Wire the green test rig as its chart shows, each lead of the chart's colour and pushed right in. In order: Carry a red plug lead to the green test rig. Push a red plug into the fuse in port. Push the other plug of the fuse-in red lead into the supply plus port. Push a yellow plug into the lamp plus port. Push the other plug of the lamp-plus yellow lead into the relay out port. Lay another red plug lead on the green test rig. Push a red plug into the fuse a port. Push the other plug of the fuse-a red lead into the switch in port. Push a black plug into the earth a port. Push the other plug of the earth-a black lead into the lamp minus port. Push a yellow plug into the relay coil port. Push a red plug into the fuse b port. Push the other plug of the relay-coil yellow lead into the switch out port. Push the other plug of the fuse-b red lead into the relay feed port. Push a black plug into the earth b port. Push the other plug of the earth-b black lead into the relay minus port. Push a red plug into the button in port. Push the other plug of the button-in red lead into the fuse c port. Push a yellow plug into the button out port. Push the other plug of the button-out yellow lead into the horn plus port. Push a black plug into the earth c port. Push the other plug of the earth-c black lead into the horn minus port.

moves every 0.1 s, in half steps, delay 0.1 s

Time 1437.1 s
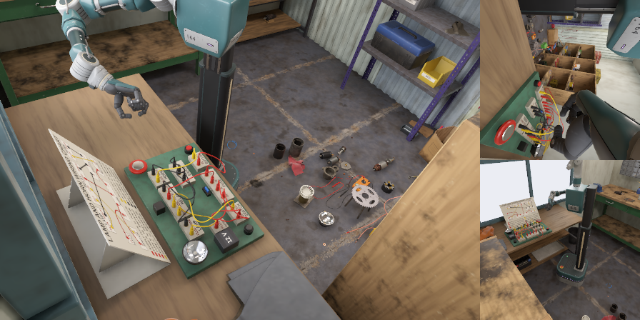C548 R441704474540556427588499548009t518530606i518564608m507544574r490540566l479539559e372667570

R488478534508506504500t500497500i500503500
R476458565515512507500t499492501i499508500
R468450585518516511500t498488502i498513500
R471458584518514511500t497486507i498516507
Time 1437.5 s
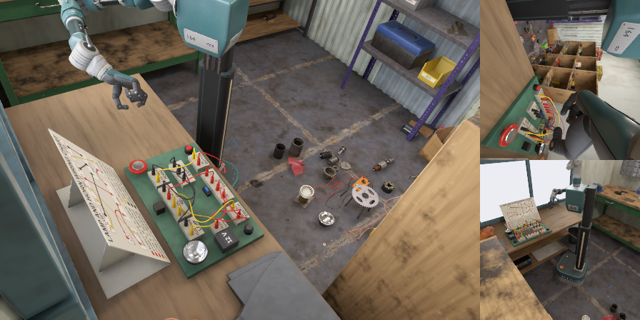C548 R437699483534562429590499543017t517525607i517570608m507544574r490540566l479539559e370661577

R481468568516510509500t497485513i498517516
R491478547513508506500t499483515i499514515
R498488524t501481510i500516508
Rt503482503i501515501
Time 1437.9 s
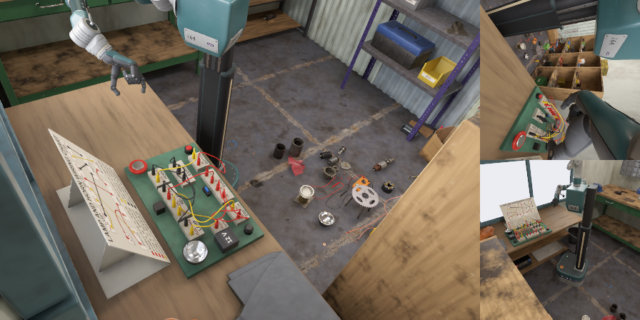C548 R433694496525570433594501535049t515504623i514592624m507544574r490540566l479539559e371648591

Rt501488500i501511499
Rt499493499
hold
hold
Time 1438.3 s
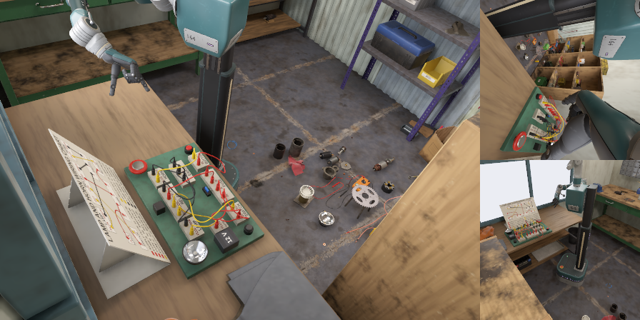C548 R432693496525570434593500535071t516489623i515605624m507544574r490540566l479539559e371647592

hold
hold
hold
hold
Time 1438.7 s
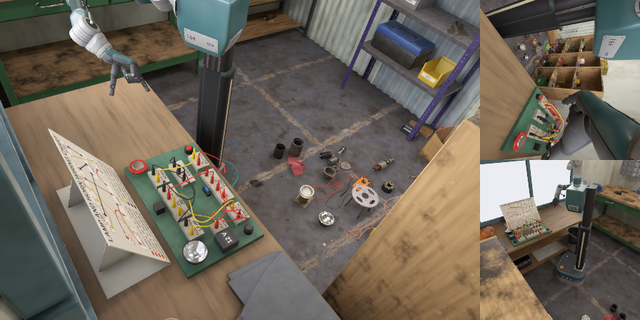C548 R432693496525570434593500536072t515488623i515605624m507544574r490540566l479539559e371647592

hold
hold
hold
hold
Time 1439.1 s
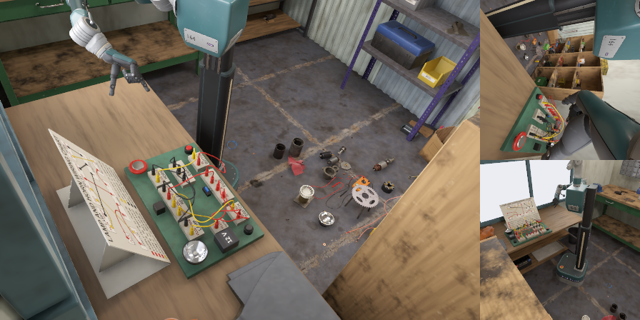C548 R432693496525570434593500536072t515488623i515605624m507544574r490540566l479539559e371647592

done
